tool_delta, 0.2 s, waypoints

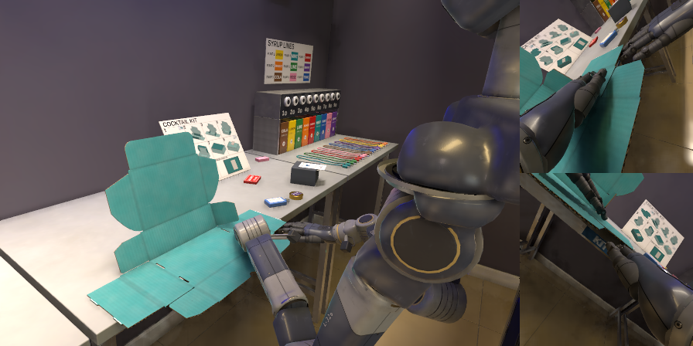R 157 565 920, -40 89 20, -79 -45 41, 30, tips 56 104 74, 27 143 97, 4 153 101, -18 145 97, -40 122 85. L 5 521 818, -2 96 28, 5 28 -96, 30, tips 56 -104 74, 27 -144 97, 4 -153 101, -18 -145 98, -40 -123 85. Base. Camera 1368, 1 31 95, 100 -4 0

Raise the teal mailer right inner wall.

R500500500500500500501t499500500i501501499m501500500r500500500 L500501503500500500499t500499500i500500500m500500500r500500501l500500500
